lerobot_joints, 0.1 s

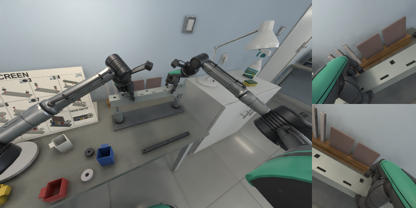R joints 64 61 -39 95 68 -69 25, 613 -317 171, 0 17 -99, 100 3 0, 26, tips 15 17 124, 15 72 126, 6 45 63, -10 43 56, -22 42 51. L joints 85 7 -68 81 39 -83 70, 607 -98 170, 1 -17 -99, -100 -3 0, 26, tips 15 -18 124, 15 -73 125, 6 -45 63, -10 -42 56, -21 -41 51. Torso joints 181. Base. Head -22 30. Camera 174 -34 493, 68 -32 -66, -37 -93 8
{"right_j1.pos": 63.8, "right_j2.pos": 60.9, "right_j3.pos": -39.3, "right_j4.pos": 94.6, "right_j5.pos": 67.6, "right_j6.pos": -69.1, "right_j7.pos": 24.7, "right_grip.pos": 27, "right_thumb_x.pos": 15.2, "right_thumb_y.pos": 17.4, "right_thumb_z.pos": 124.2, "right_index_x.pos": 15.4, "right_index_y.pos": 72.3, "right_index_z.pos": 125.5, "right_middle_x.pos": 6.5, "right_middle_y.pos": 45.0, "right_middle_z.pos": 62.7, "right_ring_x.pos": -9.8, "right_ring_y.pos": 42.5, "right_ring_z.pos": 56.0, "right_little_x.pos": -22.0, "right_little_y.pos": 41.6, "right_little_z.pos": 50.6, "left_j1.pos": 85.4, "left_j2.pos": 7.3, "left_j3.pos": -68.3, "left_j4.pos": 80.8, "left_j5.pos": 38.9, "left_j6.pos": -83.3, "left_j7.pos": 69.9, "left_grip.pos": 27, "left_thumb_x.pos": 15.2, "left_thumb_y.pos": -17.7, "left_thumb_z.pos": 124.3, "left_index_x.pos": 15.4, "left_index_y.pos": -72.6, "left_index_z.pos": 125.4, "left_middle_x.pos": 6.4, "left_middle_y.pos": -44.9, "left_middle_z.pos": 62.6, "left_ring_x.pos": -10.0, "left_ring_y.pos": -42.5, "left_ring_z.pos": 56.1, "left_little_x.pos": -21.4, "left_little_y.pos": -41.4, "left_little_z.pos": 50.9, "t1.pos": 181.2, "forward.pos": 0.0, "left.pos": 0.0, "turn_left.pos": 0.0, "pan.pos": -22.0, "tilt.pos": 30.1}

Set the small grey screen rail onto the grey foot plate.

{"right_j1.pos": 63.5, "right_j2.pos": 60.8, "right_j3.pos": -39.4, "right_j4.pos": 94.4, "right_j5.pos": 67.5, "right_j6.pos": -68.7, "right_j7.pos": 24.6, "right_grip.pos": 12, "right_thumb_x.pos": 15.6, "right_thumb_y.pos": 41.0, "right_thumb_z.pos": 118.5, "right_index_x.pos": 18.2, "right_index_y.pos": 49.6, "right_index_z.pos": 119.4, "right_middle_x.pos": 6.5, "right_middle_y.pos": 45.0, "right_middle_z.pos": 62.7, "right_ring_x.pos": -9.9, "right_ring_y.pos": 42.7, "right_ring_z.pos": 55.8, "right_little_x.pos": -21.6, "right_little_y.pos": 41.7, "right_little_z.pos": 51.0, "left_j1.pos": 85.0, "left_j2.pos": 7.4, "left_j3.pos": -68.4, "left_j4.pos": 81.0, "left_j5.pos": 38.6, "left_j6.pos": -83.1, "left_j7.pos": 70.0, "left_grip.pos": 11, "left_thumb_x.pos": 16.3, "left_thumb_y.pos": -40.8, "left_thumb_z.pos": 119.3, "left_index_x.pos": 18.2, "left_index_y.pos": -49.0, "left_index_z.pos": 118.5, "left_middle_x.pos": 6.4, "left_middle_y.pos": -44.9, "left_middle_z.pos": 62.5, "left_ring_x.pos": -10.5, "left_ring_y.pos": -42.0, "left_ring_z.pos": 56.6, "left_little_x.pos": -20.8, "left_little_y.pos": -40.6, "left_little_z.pos": 51.5, "t1.pos": 181.4, "forward.pos": 0.0, "left.pos": 0.0, "turn_left.pos": 0.0, "pan.pos": -22.0, "tilt.pos": 30.1}
